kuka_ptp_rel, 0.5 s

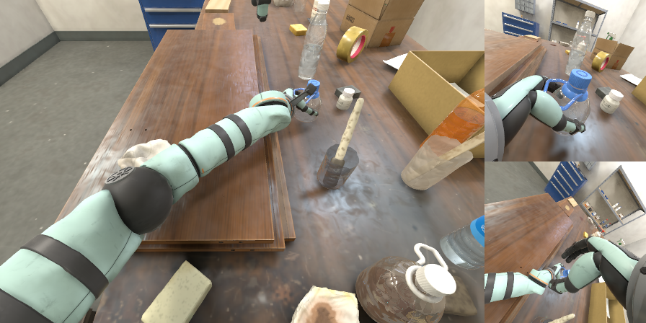R joints 137 46 -67 80 123 -122 106, 600 -31 308, 0 0 -100, 100 -1 0, 46, tips 12 10 104, 18 69 105, 4 69 105. L joints 98 6 -54 40 38 -34 116, 765 -191 38, 24 -83 -50, -96 -27 0, 62, tips 13 -2 105, 17 -77 106, 4 -78 105. Torso joints 83. Camera 276 -2 384, 64 -1 -77, -2 -100 1

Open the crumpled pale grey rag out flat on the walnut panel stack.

R: PTP_REL {A1 -0.02, A2 -0.25, A3 -0.03, A4 -0.19, A5 -0.16, A6 0.09, A7 -0.02}
R: GRIP(46.0)
L: PTP_REL {A1 -0.70, A2 0.77, A3 0.23, A4 1.93, A5 -0.55, A6 -1.01, A7 0.83}
L: GRIP(47.6)
L: SET_thumb({thumb_x 0.0, thumb_y 3.0, thumb_z 1.0})
L: SET_index({index_x 0.9, index_y -1.2, index_z 0.5})
L: SET_middle({middle_x 0.4, middle_y -1.3, middle_z 0.1})
